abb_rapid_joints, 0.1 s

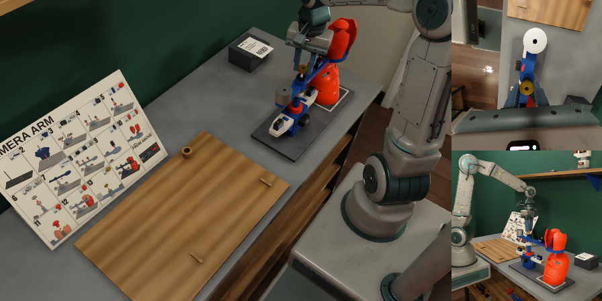R joints 45 5 19 114 -2 61 -129, 411 -178 265, 0 0 -100, 97 25 0, 28. Torso joints 500. Base. Camera 50 613 946, 39 -49 -78, -78 -63 0
MoveAbsJ [44.9,5.2,19.2,114.4,-2.2,60.7,-129.4], vmax, fine, tool0;
g_MoveTo 28.3;
Set_torso [500.5];
Set_base [0.0,0.0,0.0];

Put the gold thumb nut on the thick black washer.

MoveAbsJ [44.7,5.9,19.2,115.1,-2.5,59.3,-129.1], vmax, fine, tool0;
g_MoveTo 0.1;
Set_base [-0.1,-0.1,0.0];
